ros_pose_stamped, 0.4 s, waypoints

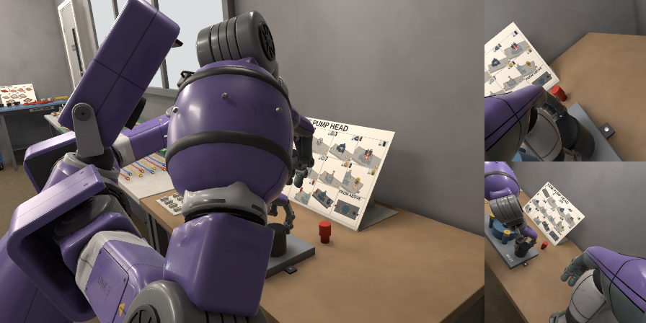R 333 -300 321, 0 0 -100, 91 42 0, 52, tips 15 13 124, 23 80 125, 6 81 125, -10 40 66. L 477 -42 84, 0 0 -100, -100 0 0, 49, tips 15 -13 124, 24 -78 125, 7 -78 126, -10 -43 56. Base. Camera 56 -718 517, 43 85 -30, 88 -47 -7
right_pose: {position: {x: 0.3327, y: -0.2998, z: 0.3214}, orientation: {x: 0.537, y: 0.844, z: 0.001, w: 0.002}}
right_gripper: {position: 0.0523}
right_thumb: {thumb_x: 0.0151, thumb_y: 0.0132, thumb_z: 0.1244}
right_index: {index_x: 0.0231, index_y: 0.0803, index_z: 0.1254}
right_middle: {middle_x: 0.0057, middle_y: 0.0806, middle_z: 0.1255}
right_ring: {ring_x: -0.0098, ring_y: 0.0403, ring_z: 0.0658}
left_pose: {position: {x: 0.4770, y: -0.0415, z: 0.0845}, orientation: {x: 0.707, y: -0.707, z: -0.002, w: 0.001}}
left_gripper: {position: 0.0494}
left_thumb: {thumb_x: 0.0153, thumb_y: -0.0135, thumb_z: 0.1242}
left_index: {index_x: 0.0239, index_y: -0.0776, index_z: 0.1253}
left_middle: {middle_x: 0.0065, middle_y: -0.0780, middle_z: 0.1257}
left_ring: {ring_x: -0.0099, ring_y: -0.0430, ring_z: 0.0557}
base: {forward: 0.0000, left: 0.0000, turn_left: 0.000}

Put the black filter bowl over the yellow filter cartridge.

right_pose: {position: {x: 0.3322, y: -0.2997, z: 0.3216}, orientation: {x: 0.537, y: 0.844, z: 0.001, w: 0.002}}
right_gripper: {position: 0.0527}
right_thumb: {thumb_x: 0.0154, thumb_y: 0.0124, thumb_z: 0.1245}
right_index: {index_x: 0.0232, index_y: 0.0804, index_z: 0.1254}
right_ring: {ring_x: -0.0098, ring_y: 0.0407, ring_z: 0.0653}
left_pose: {position: {x: 0.4759, y: -0.0413, z: 0.0852}, orientation: {x: 0.707, y: -0.708, z: -0.001, w: 0.000}}
left_gripper: {position: 0.0550}
left_thumb: {thumb_x: 0.0154, thumb_y: -0.0109, thumb_z: 0.1242}
left_index: {index_x: 0.0242, index_y: -0.0808, index_z: 0.1255}
left_middle: {middle_x: 0.0065, middle_y: -0.0811, middle_z: 0.1254}
left_ring: {ring_x: -0.0099, ring_y: -0.0427, ring_z: 0.0560}
